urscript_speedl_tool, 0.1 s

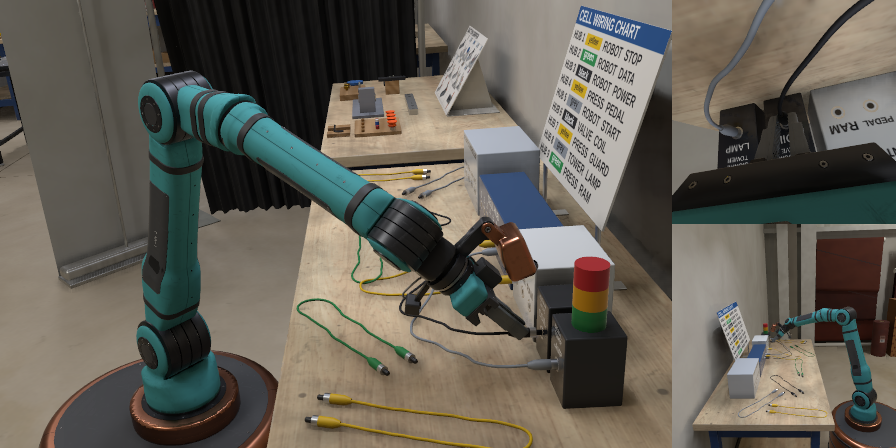R 224 545 908, 70 71 -2, 3 0 100, 13. Base. Camera 608, -3 37 93, 100 8 0

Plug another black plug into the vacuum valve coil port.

speedl(in_tool([-0.009, -0.005, 0.016, 0.00, -0.07, 0.00]), a=5)
rq_move(255)
set_base([0.000, 0.000, 0.00])
